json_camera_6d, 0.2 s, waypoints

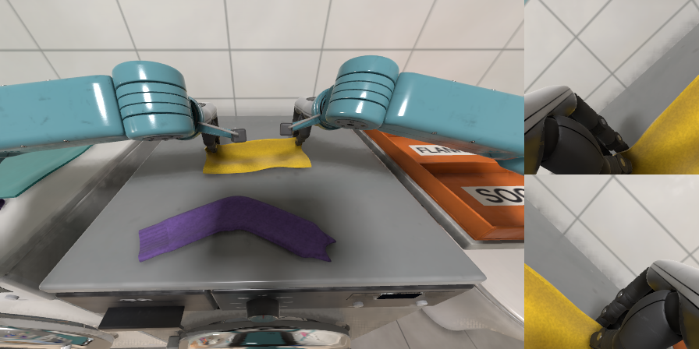R 90 -94 437, -3 47 88, -8 -88 47, 0, tips 16 34 125, 21 49 125, 8 49 125. L -114 -73 412, -3 48 88, 8 88 -48, 0, tips 15 -34 124, 21 -49 125, 3 -47 123. Base. Head 0 40. Camera 257, 0 -76 -65
{"right": {"position": [0.090, -0.094, 0.437], "rotation": [-0.996, 0.057, -0.068, -0.083, -0.878, 0.471], "gripper": 0.000, "thumb": [0.016, 0.034, 0.125], "index": [0.021, 0.049, 0.125], "middle": [0.008, 0.049, 0.125]}, "left": {"position": [-0.114, -0.073, 0.412], "rotation": [0.996, -0.053, 0.065, 0.078, 0.877, -0.475], "gripper": 0.000, "thumb": [0.015, -0.034, 0.124], "index": [0.021, -0.049, 0.125], "middle": [0.003, -0.047, 0.123]}, "base": [0.000, 0.000, 0.000], "head": [0.000, 0.701]}

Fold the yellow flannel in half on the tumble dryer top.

{"right": {"position": [0.091, -0.083, 0.437], "rotation": [-0.997, 0.051, -0.060, -0.075, -0.858, 0.508], "gripper": 0.000, "thumb": [0.019, 0.070, 0.108], "index": [0.019, 0.029, 0.114], "middle": [0.005, 0.038, 0.119]}, "left": {"position": [-0.113, -0.062, 0.415], "rotation": [0.996, -0.054, 0.064, 0.079, 0.859, -0.507], "gripper": 0.000, "thumb": [0.020, -0.070, 0.108], "index": [0.018, -0.026, 0.113], "middle": [0.005, -0.040, 0.119]}, "base": [0.000, 0.000, 0.000], "head": [0.002, 0.701]}
